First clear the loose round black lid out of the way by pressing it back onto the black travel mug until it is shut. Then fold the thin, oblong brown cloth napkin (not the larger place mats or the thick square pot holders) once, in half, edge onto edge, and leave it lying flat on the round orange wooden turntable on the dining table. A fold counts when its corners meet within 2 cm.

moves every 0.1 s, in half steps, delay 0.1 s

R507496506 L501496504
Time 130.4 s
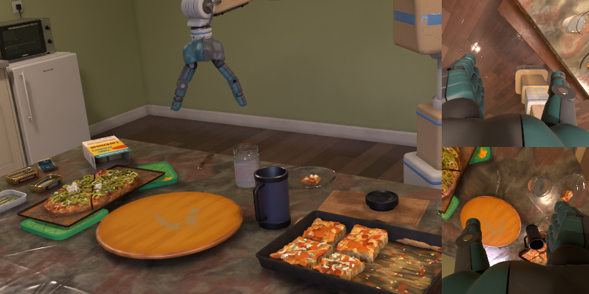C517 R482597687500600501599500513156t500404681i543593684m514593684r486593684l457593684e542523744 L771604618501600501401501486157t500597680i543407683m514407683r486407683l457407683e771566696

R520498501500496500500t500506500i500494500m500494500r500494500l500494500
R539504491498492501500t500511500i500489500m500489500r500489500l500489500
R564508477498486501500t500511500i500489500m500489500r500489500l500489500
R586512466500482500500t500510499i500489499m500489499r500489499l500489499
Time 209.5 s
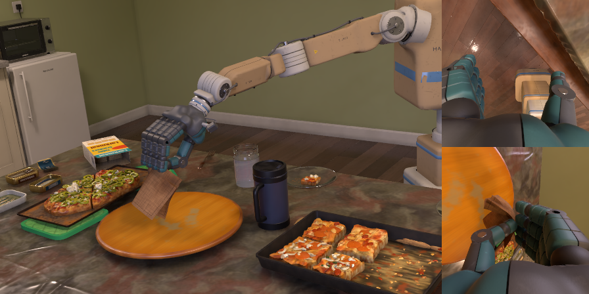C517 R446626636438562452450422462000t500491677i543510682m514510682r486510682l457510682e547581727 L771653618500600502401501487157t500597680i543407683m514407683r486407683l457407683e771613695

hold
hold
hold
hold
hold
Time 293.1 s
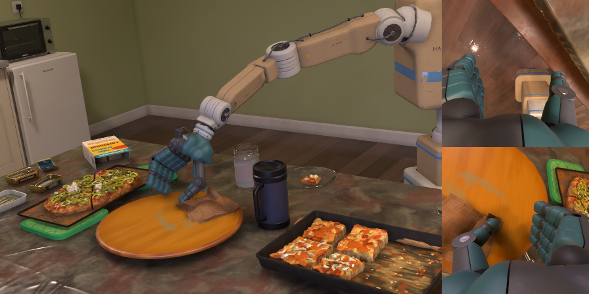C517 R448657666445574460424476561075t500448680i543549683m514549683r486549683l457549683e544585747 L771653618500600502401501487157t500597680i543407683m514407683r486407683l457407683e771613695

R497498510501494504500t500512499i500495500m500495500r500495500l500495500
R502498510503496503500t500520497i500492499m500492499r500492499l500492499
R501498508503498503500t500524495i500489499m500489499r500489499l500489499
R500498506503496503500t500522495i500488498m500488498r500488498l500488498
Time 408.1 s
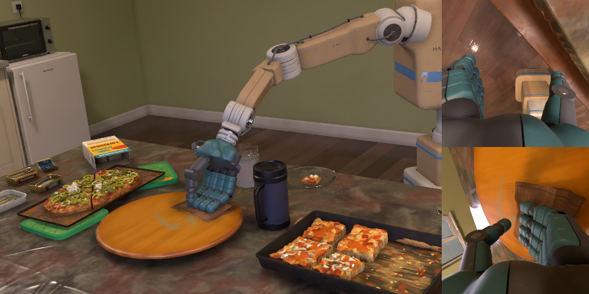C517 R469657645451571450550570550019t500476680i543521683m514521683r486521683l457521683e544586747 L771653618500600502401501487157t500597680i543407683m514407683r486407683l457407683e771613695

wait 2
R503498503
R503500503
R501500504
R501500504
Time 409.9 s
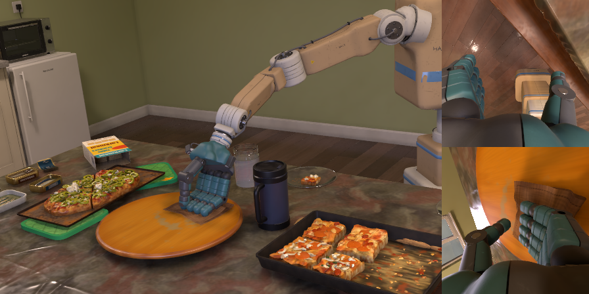C517 R464658642451571450550570551019t500476680i543521683m514521683r486521683l457521683e546592739 L771653618500600502401501487157t500597680i543407683m514407683r486407683l457407683e771613695

Rr500503501
Ri500503501m500503501l500503501
hold
hold
R502488506i500503501m500503501r500503501l500503501
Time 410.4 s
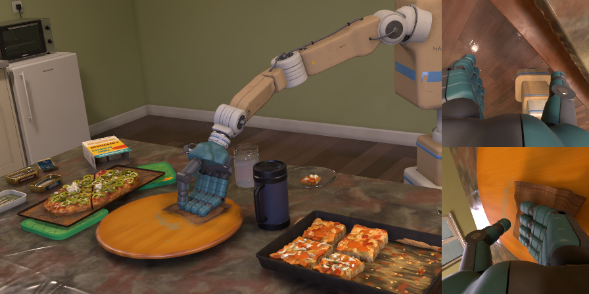C517 R463658642451571450550570551019t500476680i543521683m514521683r486521683l457521683e547592738 L771653618500600502401501487157t500597680i543407683m514407683r486407683l457407683e771613695

R504472509500502500500
R507462517498502501500r500501500l500501500
R511462528i500499499m500499499r500499499l500499499
R513472538r500498499l500498499
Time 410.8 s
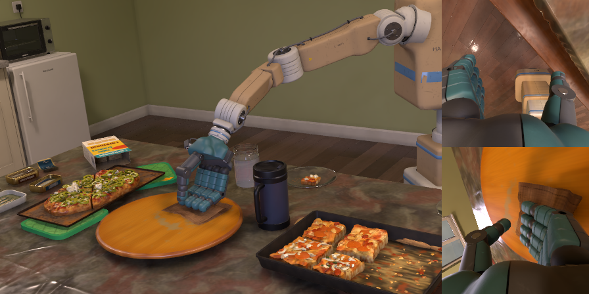C517 R464653645450571451551570550021t500476680i543523684m514523684r486523684l457523684e544585744 L771653618500600502401501487157t500597680i543407683m514407683r486407683l457407683e771613695

R514482542
R517490543500500500500i500499500m500499500r500499500l500499500
R519496542
R520508535
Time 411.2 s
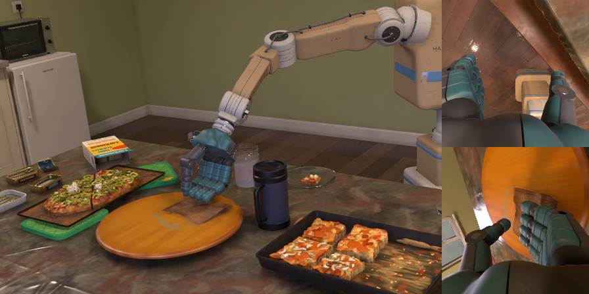C517 R467651653450571451551571550020t500476680i543522683m514522683r486522683l457522683e542574752 L771653618500600502401501486157t500597680i543407683m514407683r486407683l457407683e771613695

R519518527
R518524519
R514524514
R510514509
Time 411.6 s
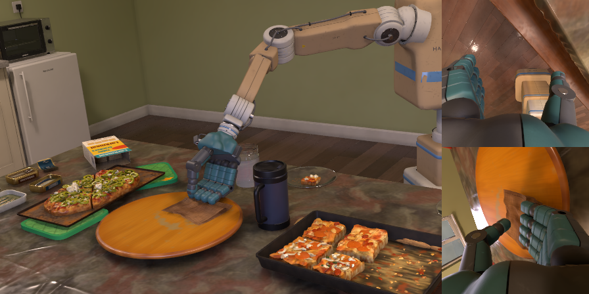C517 R470657656450571451551570550020t500476680i543521683m514521683r486521683l457521683e542575755 L771653618500600502401501487157t500597680i543407683m514407683r486407683l457407683e771613695

hold
hold
hold
hold
hold
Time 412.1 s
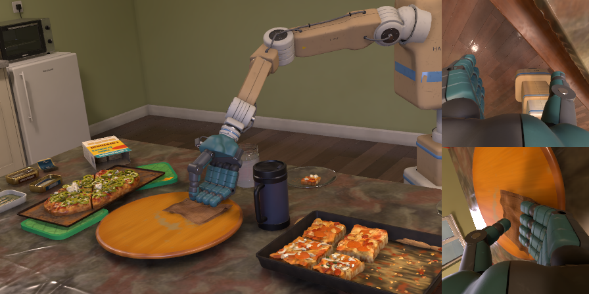C517 R471658657450571451551570550019t500476680i543521683m514521683r486521683l457521683e542575755 L771653618500600502401501487157t500597680i543407683m514407683r486407683l457407683e771613695

R501496504m500501500
R501498504i500501500
R504500505
hold
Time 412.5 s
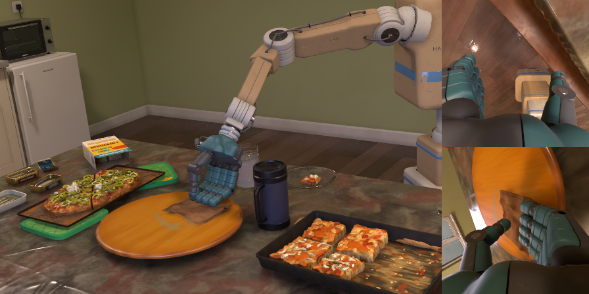C517 R470658657450571451551570550019t500476680i543521683m514521683r486521683l457521683e542576755 L771653618500600502401501487157t500597680i543407683m514407683r486407683l457407683e771613695

hold
R501500504i500502501m500502501
Rr500502501
R502502506m500503501l500502501
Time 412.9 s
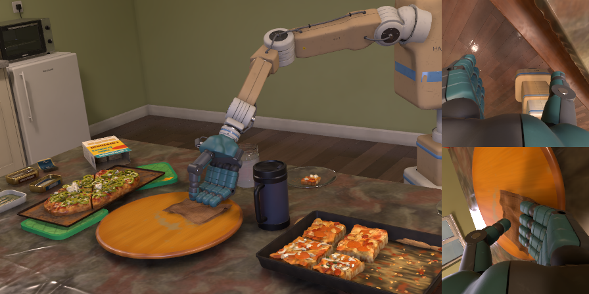C517 R471658657450571451551570550018t500476680i543520683m514520683r486520683l457520683e542576755 L771653618500600502401501487157t500597680i543407683m514407683r486407683l457407683e771613695

Ri500503501
Rr500503501
Ri500504501l500503501
Rm500504501
R501498504r500504501
R501484504l500504501
R500466504500500500500i500505501m500505501
R497448503505500496500i500502501m500502501r500501501l500501501
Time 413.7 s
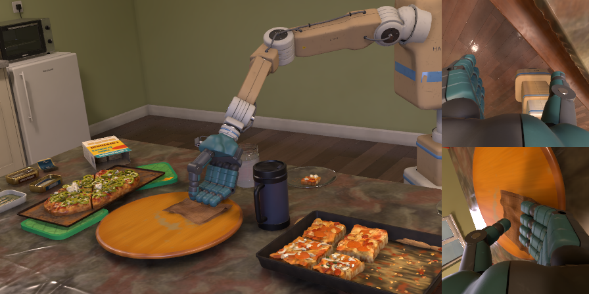C517 R470656657450571451551570550021t500476680i543523684m514523684r486523684l457523684e541573755 L770653618501600502401501487157t500597680i543407683m514407683r486407683l457407683e771613695

R494438502511500489500i500499500m500499500r500499500l500499500
R491440499517500483500l500498500
R490448497517500483500i500498499m500498499r500498499
R498470501510500487500
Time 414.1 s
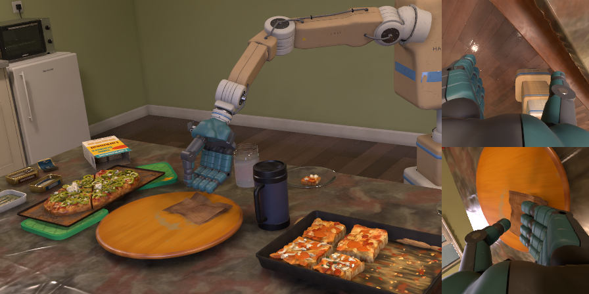C517 R468645656458581459558559557021t500476680i543522684m514522684r486522684l457522684e542566748 L771653618500600502401501486157t500597680i543407683m514407683r486407683l457407683e771613695

hold
R503494507
hold
hold
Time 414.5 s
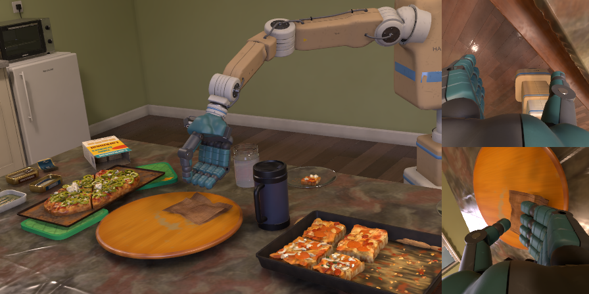C517 R468644656460583460559556557020t500476680i543522684m514522683r486522683l457522684e542566748 L771653618501600502401501487157t500597680i543407683m514407683r486407683l457407683e771613695

hold
hold
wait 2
R500478522505500496500t500494500i500505500m500505500r500505500l500505500
R497464536510498492500t500488500i500511500m500511500r500511500l500511500
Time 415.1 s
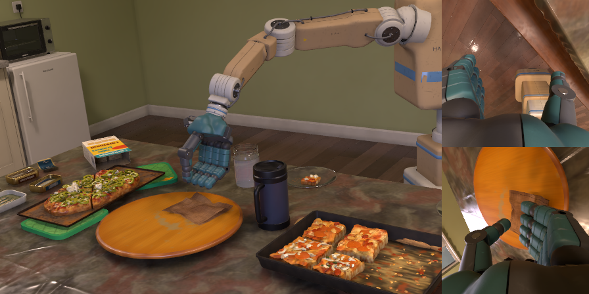C517 R468643657461584462560555558021t500475680i543522683m514522683r486522683l457522684e542565747 L771653618501600502401501487157t500597680i543407683m514407683r486407683l457407683e771613695

R494450545513498489500t500483500i500516500m500516500r500516500l500516500
R495446552514500486500t500481500i500518500m500518500r500518500l500518500
R493440552516500485500t500483500i500516500m500516500r500516500l500516500
R493440554516500485500
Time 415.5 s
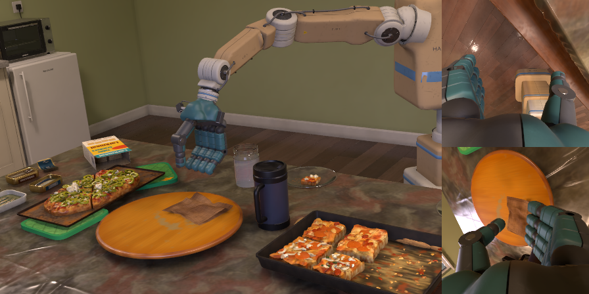C517 R465633666469590470564543564057t500458681i543541684m514541684r486541684l457541684e543558745 L771653618500600502401501487157t500597680i543407683m514407683r486407683l457407683e771613695

R496444555516500485500t500492500
R497446553516500485500
R499454548514500486500
R504468537511500489500
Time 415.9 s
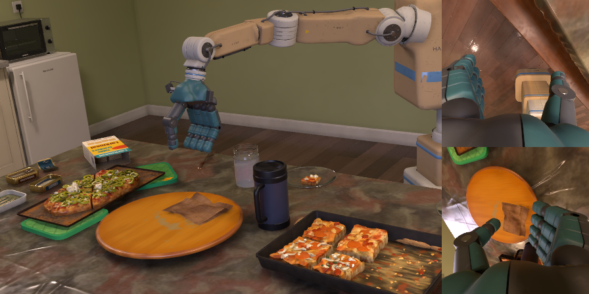C517 R463622675480596480568529568069t500451680i543546684m514546684r486546684l457546684e544560739 L771653618501600502401501486157t500597680i543407683m514407683r486407683l457407683e771613695

R507484523507500495500
R510494513504502499500
hold
hold
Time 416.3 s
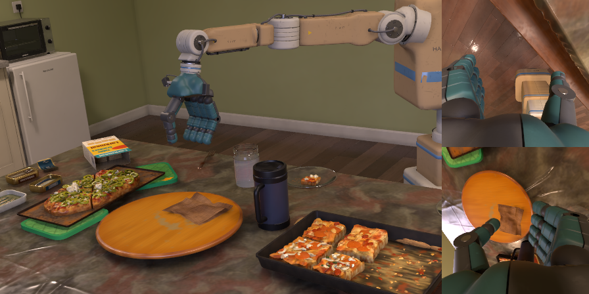C517 R463620678482597483569525568069t500451680i543546684m514546684r486546684l457546684e544561736 L771653618500600502401501487157t500597680i543407683m514407683r486407683l457407683e771613695

hold
hold
hold
hold
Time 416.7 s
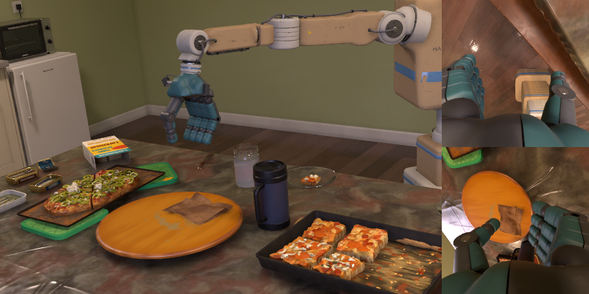C517 R463620678482597483569525568069t500451680i543546684m514546684r486546684l457546684e544561736 L771653618500600502401501487157t500597680i543407683m514407683r486407683l457407683e771613695

hold
hold
hold
hold
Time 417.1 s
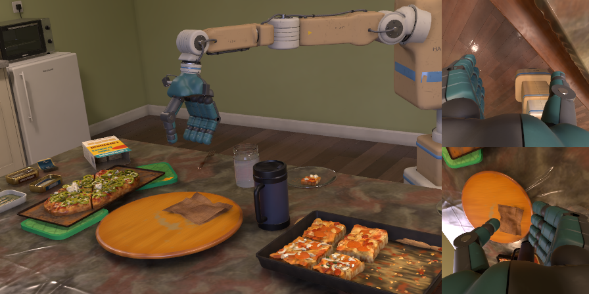C517 R463620678482597483569525568069t500451680i543546684m514546684r486546684l457546684e544561736 L771653618500600502401501487157t500597680i543407683m514407683r486407683l457407683e771613695

done
